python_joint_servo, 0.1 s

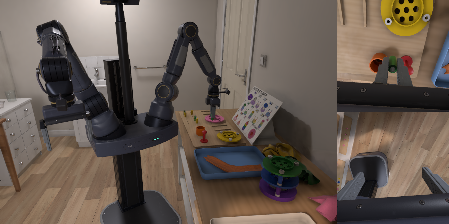R joints 3 9 -8 95 -19 73 -5, 410 -344 1099, 0 0 -100, 0 -100 0, 110. L joints 39 3 -36 127 -7 31 -4, 130 481 921, 0 1 -100, 91 -41 -1, 14. Torso joints 549. Base. Camera 1100 -377 1410, -82 46 -34, 50 87 -3
right.servo_j([0.048, 0.154, -0.134, 1.664, -0.338, 1.278, -0.088])
right.gripper.move(0.110)
left.servo_j([0.688, 0.060, -0.626, 2.217, -0.117, 0.535, -0.068])
left.gripper.move(0.014)
torso.move(0.549)
base.move(0.000, 0.000, 0.000)

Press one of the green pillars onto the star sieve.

left.servo_j([0.549, 0.090, -0.555, 2.183, -0.206, 0.576, 0.213])
left.gripper.move(0.000)
